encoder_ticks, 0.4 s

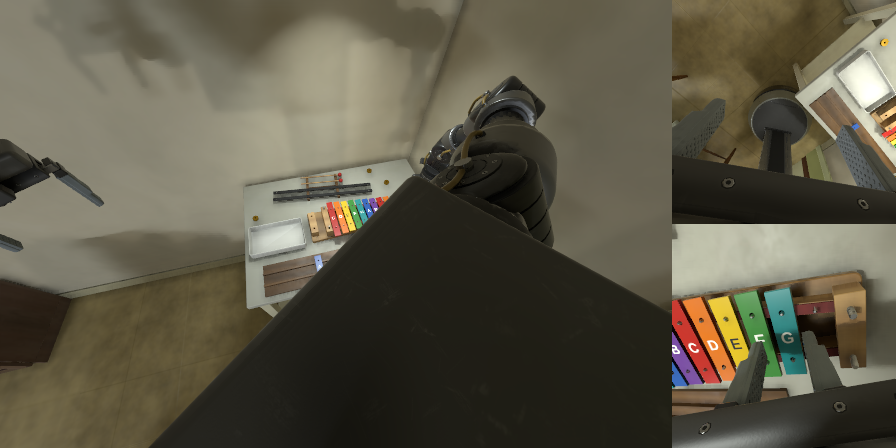R joints 46 80 -114 63 -16 29 -56, 251 -717 78, 13 18 -98, -56 -80 -22, 36. L joints 117 6 -109 71 -84 31 152, 590 102 503, 0 0 -100, 0 -100 0, 110. Torso joints 915. Base. Head -49 57. Camera 96 -53 817, 36 -41 -84, -75 -66 0
2575,2960,747,2764,1867,2376,1416,36,3381,2115,803,2858,1093,2397,3781,110,915,0,0,2048,1493,2700

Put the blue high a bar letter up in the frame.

2663,3017,771,2942,1749,2245,1300,76,3380,2114,802,2855,1094,2398,3779,110,915,0,0,2048,1495,2700
